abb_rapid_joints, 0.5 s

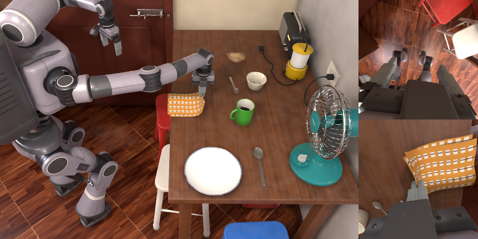R joints 93 37 -110 40 -74 81 -44, 581 -435 76, -1 -1 -100, -71 71 0, 3. L joints 100 7 -85 88 100 -96 82, 403 -11 205, 0 0 -100, 0 -100 0, 94. Torso joints 302. Camera -295 -1172 1166, 47 47 -75, 71 -70 0
T_ROB_R: MoveAbsJ [93.1,37.4,-110.5,39.6,-74.3,80.7,-44.4], vmax, fine, tool0;
T_ROB_R: g_MoveTo 2.8;
T_ROB_L: MoveAbsJ [100.4,7.2,-85.2,87.8,100.2,-96.4,81.7], vmax, fine, tool0;
T_ROB_L: g_MoveTo 94.0;
Set_torso [302.1];

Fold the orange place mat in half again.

T_ROB_R: MoveAbsJ [100.6,46.5,-113.6,65.2,-81.7,76.6,-27.9], vmax, fine, tool0;
T_ROB_R: g_MoveTo 0.0;
